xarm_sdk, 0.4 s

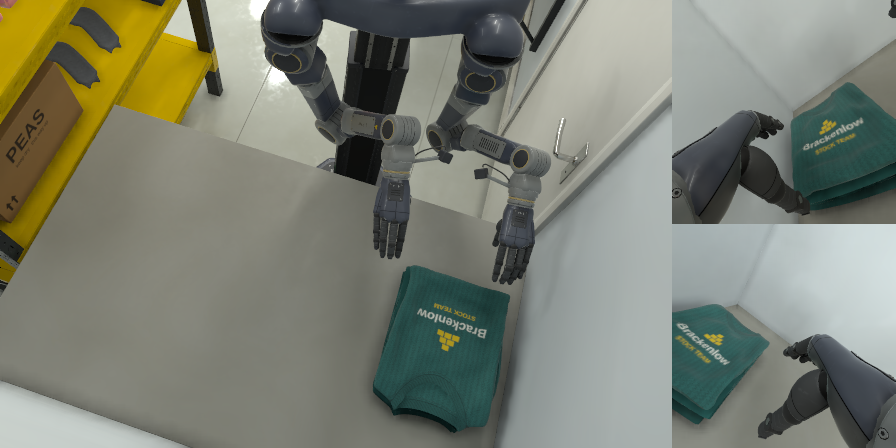R 414 64 244, 33 7 -94, 94 -7 32, 96, tips 15 -12 123, 21 102 126, 4 106 125, -13 107 122, -28 104 102. L 437 307 209, 41 -3 -91, -90 13 -41, 96, tips 15 12 123, 21 -106 124, 4 -106 125, -12 -107 122, -28 -105 102. Base. Camera 917 -111 1409, -40 3 -91, -8 100 6
right.set_servo_cartesian([413.7, 63.7, 244.5, 161.0, -5.3, 87.7])
right.set_gripper_position(850)
right.move_thumb(14.9, -12.1, 123.0)
right.move_index(20.9, 101.5, 125.5)
right.move_middle(4.2, 106.1, 125.5)
right.move_ring(-12.6, 107.0, 121.9)
right.move_little(-27.6, 104.0, 102.4)
left.set_servo_cartesian([437.2, 306.6, 209.4, -155.6, 1.5, -97.5])
left.set_gripper_position(850)
left.move_thumb(14.9, 12.5, 122.7)
left.move_index(21.2, -106.0, 124.1)
left.move_middle(3.7, -106.4, 125.4)
left.move_ring(-12.5, -106.8, 121.7)
left.move_little(-27.9, -104.8, 101.9)
base.move(0.0, 0.0, 0.0)

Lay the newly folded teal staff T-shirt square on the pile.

right.set_servo_cartesian([424.9, 9.1, 272.6, 167.1, -2.4, 87.1])
right.move_thumb(15.6, -12.7, 123.4)
right.move_index(21.0, 105.0, 124.5)
right.move_middle(4.2, 106.2, 125.8)
right.move_ring(-12.5, 107.0, 121.9)
right.move_little(-27.7, 104.8, 102.3)
left.set_servo_cartesian([433.9, 282.8, 229.5, -158.9, 0.4, -96.2])
left.set_gripper_position(846)
left.move_thumb(15.0, 12.6, 122.6)
left.move_index(21.1, -106.0, 124.4)
left.move_middle(3.7, -106.6, 125.4)
left.move_ring(-12.4, -106.9, 121.9)
left.move_little(-27.8, -104.9, 102.0)
base.move(0.1, 0.1, 0.0)
